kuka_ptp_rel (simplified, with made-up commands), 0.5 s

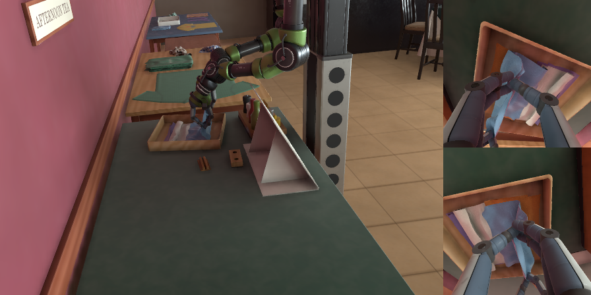R joints -10 -23 102 -21 -42 -141, 369 -189 100, 4 7 -100, -96 28 -2, 0, tips 0 -5 146, 12 0 145, -12 5 147. L joints -42 -5 85 -34 -51 -117, 411 -16 89, 4 -8 -100, 100 8 3, 0, tips 0 -3 143, 12 -14 147, -12 -15 144. Torso joints 840. Base. Camera 467 1622 743, -7 -90 -42, -99 11 -7

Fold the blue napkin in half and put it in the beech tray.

R: PTP_REL {A1 1.11, A2 2.26, A3 -3.91, A4 -1.74, A5 3.43, A6 1.36}
L: PTP_REL {A1 0.37, A2 1.09, A3 -3.58, A4 -5.27, A5 4.38, A6 5.31}
